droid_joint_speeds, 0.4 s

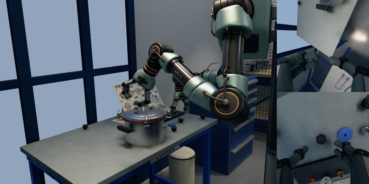R joints 14 23 70 22 -85 -66, 477 -416 74, 0 0 -100, 53 85 -1, 64, tips 0 -46 146, 12 36 147, -12 35 147. L joints -12 28 141 19 -90 21, 437 281 320, 58 0 -81, -81 0 -58, 25, tips 0 22 130, 12 -20 131, -12 -20 130. Torso joints 943. Base. Camera -56 1112 556, 47 -86 -20, -88 -48 -4

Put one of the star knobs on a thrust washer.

[0.00, 0.00, 0.00, 0.00, 0.00, 0.00, 0.59, 0.000, 0.010, -0.001, 0.000, -0.012, -0.002, 0.000, -0.011, -0.002, 0.00, 0.00, 0.00, 0.00, 0.00, 0.00, 0.80, 0.000, 0.000, 0.000, 0.000, 0.000, 0.000, 0.000, 0.000, 0.000, 0.000, 0.000, 0.000, 0.000]
